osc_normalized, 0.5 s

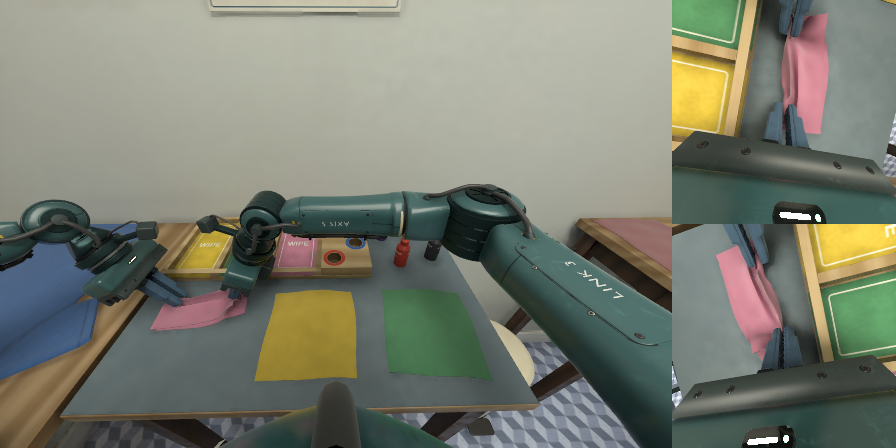R 396 203 17, -1 46 -89, 100 1 -1, 4. L 381 316 17, 1 -46 -89, -100 -1 -1, 7. Base. Head 0 37. Camera 116 0 400, 80 0 -60, 0 -100 0

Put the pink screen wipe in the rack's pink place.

[0.001, -0.001, 0.050, 0.010, -0.004, 0.012, 0.98, -0.002, -0.001, 0.044, 0.012, 0.005, 0.017, 0.92, 0.000, 0.000, 0.000, 0.000, 0.000]
